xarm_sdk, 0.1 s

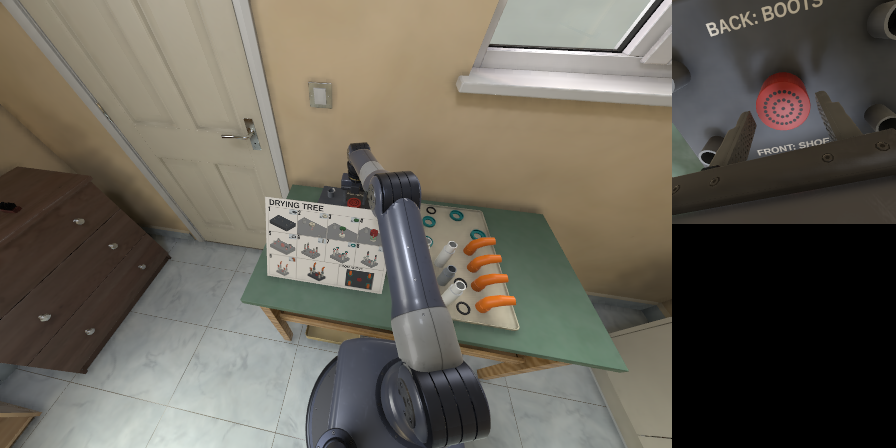R 691 203 108, 0 0 -100, 1 -100 0, 67. Base. Head 10 51. Camera 17 167 769, 63 11 -77, 17 -99 0
arm.set_servo_cartesian([690.8, 202.7, 107.6, -179.9, -0.1, 0.3])
arm.set_gripper_position(521)
base.move(0.0, 0.0, 0.0)
head.move(9.7, 50.6)

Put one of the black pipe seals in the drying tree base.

arm.set_servo_cartesian([693.3, 193.7, 135.5, -179.9, -0.5, 1.8])
arm.set_gripper_position(446)
base.move(0.0, 0.1, 0.0)
